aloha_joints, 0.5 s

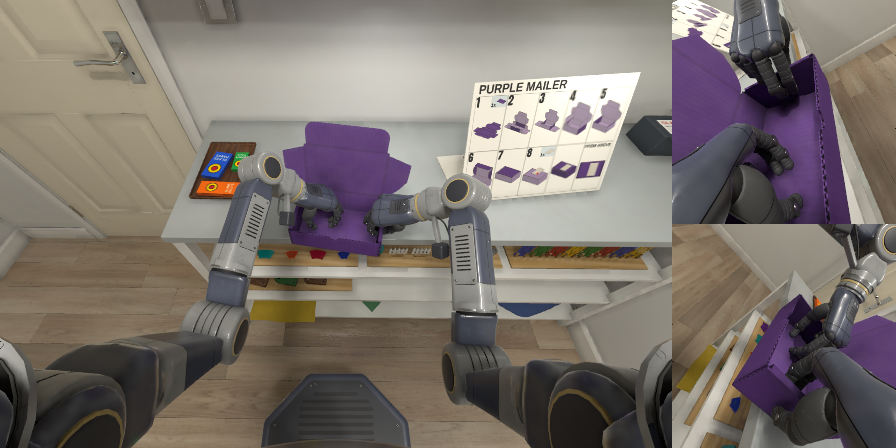R joints 10 21 -7 91 43 -91 -78, 488 -110 833, 23 6 -97, 16 98 9, 4, tips 15 38 123, 23 58 124, 6 57 124, -10 43 56, -22 42 51. L joints -4 33 -7 73 36 -87 -60, 520 34 817, 1 0 -100, -28 96 0, 28, tips 16 -24 124, 23 -66 125, 6 -68 125, -10 -41 60, -22 -40 55. Torso joints 565. Base. Head 0 55. Camera 99 0 1416, 57 0 -82, 0 -100 0
[-0.073, 0.572, -0.118, 1.275, 0.631, -1.520, -1.039, 0.29, 0.016, -0.024, 0.124, 0.023, -0.066, 0.125, 0.006, -0.068, 0.125, -0.010, -0.041, 0.060, -0.022, -0.040, 0.055, 0.172, 0.362, -0.130, 1.583, 0.751, -1.593, -1.367, 0.04, 0.015, 0.038, 0.123, 0.023, 0.058, 0.124, 0.006, 0.057, 0.124, -0.010, 0.043, 0.056, -0.022, 0.042, 0.051, 0.565, 0.000, 0.000, 0.000, 0.001, 0.962]

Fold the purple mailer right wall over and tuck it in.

[-0.073, 0.557, -0.118, 1.246, 0.634, -1.494, -1.062, 0.12, 0.016, -0.037, 0.121, 0.023, -0.064, 0.124, 0.006, -0.063, 0.123, -0.010, -0.041, 0.059, -0.021, -0.040, 0.055, 0.169, 0.383, -0.130, 1.521, 0.753, -1.600, -1.360, 0.00, 0.016, 0.047, 0.120, 0.023, 0.054, 0.123, 0.005, 0.052, 0.122, -0.010, 0.043, 0.056, -0.022, 0.042, 0.051, 0.564, 0.000, 0.000, 0.000, 0.001, 0.961]
